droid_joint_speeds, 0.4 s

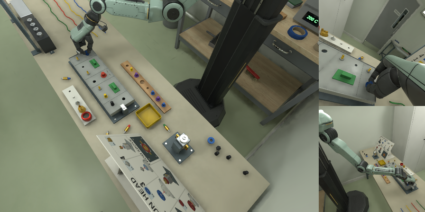R joints 27 35 62 18 -60 -29, 757 -257 76, 6 0 -100, 100 -4 6, 0, tips 19 44 148, 22 69 150, 8 54 76, -13 52 68. Torso joints 755. Camera 744 554 799, -24 -41 -88, -90 44 4

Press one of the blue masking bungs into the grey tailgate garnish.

[0.00, 0.01, -0.10, 0.02, 0.09, -0.03, 1.00, 0.000, 0.000, 0.000, 0.000, 0.000, 0.000, 0.000, 0.000, 0.000, 0.000, 0.000, 0.000, 0.000]
